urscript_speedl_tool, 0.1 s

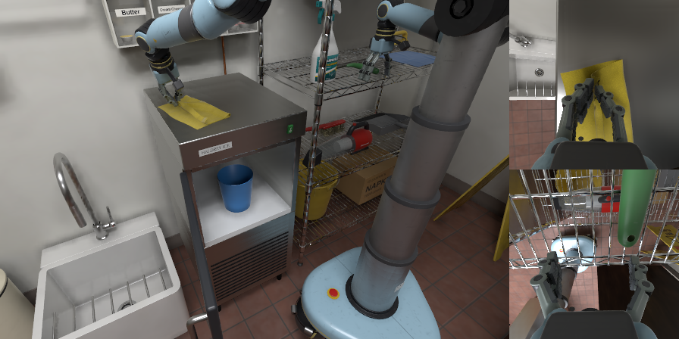R 458 345 1089, 0 100 0, 88 0 48, 104. L -270 340 892, -1 91 42, 84 -22 49, 2. Camera 788, -1 58 82, 100 2 0

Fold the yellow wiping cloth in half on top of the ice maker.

speedl(in_tool([0.000, -0.001, 0.000, 0.00, 0.00, 0.00]), a=5) # right
rq_move(0) # right
speedl(in_tool([-0.001, -0.001, 0.000, 0.00, 0.00, 0.00]), a=5) # left
rq_move(255) # left
